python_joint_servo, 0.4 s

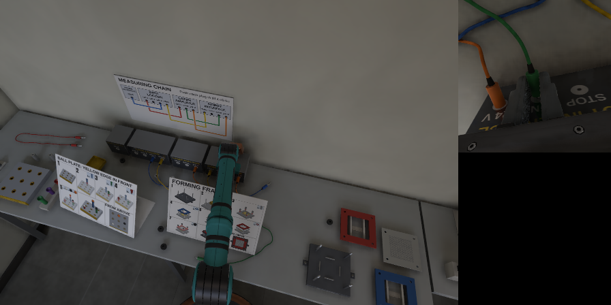R joints 7 9 94 0 77 10, 742 -84 58, -1 0 -100, 29 96 0, 13. Base. Camera 63 -48 1268, 57 -3 -82, -3 -100 1
arm.servo_j([0.121, 0.165, 1.643, -0.002, 1.338, 0.170])
arm.gripper.move(0.013)
base.move(0.000, 0.000, 0.000)

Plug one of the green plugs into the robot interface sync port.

arm.servo_j([0.124, 0.182, 1.622, -0.002, 1.337, 0.167])
arm.gripper.move(0.000)
